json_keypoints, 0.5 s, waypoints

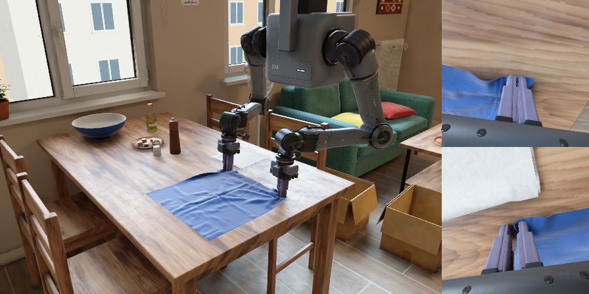R 280 -154 14, 7 0 -100, -1 100 0, 12. L 275 159 14, 6 0 -100, -1 100 0, 2. Base. Camera 1178 957 658, -57 -74 -36, -79 62 -2
{"right": {"points": [271.4, -153.9, 134.0, 279.8, -170.0, 14.3, 279.5, -137.5, 14.3]}, "left": {"points": [266.8, 159.2, 133.7, 274.5, 170.2, 14.0, 274.6, 148.5, 14.0]}, "base": [0.0, 0.0, 0.000]}

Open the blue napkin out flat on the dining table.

{"right": {"points": [270.3, -167.0, 131.0, 278.8, -183.2, 11.3, 278.5, -150.4, 11.3]}, "left": {"points": [266.3, 159.4, 131.2, 274.2, 169.5, 11.5, 274.3, 149.5, 11.5]}, "base": [0.0, -0.1, 0.000]}
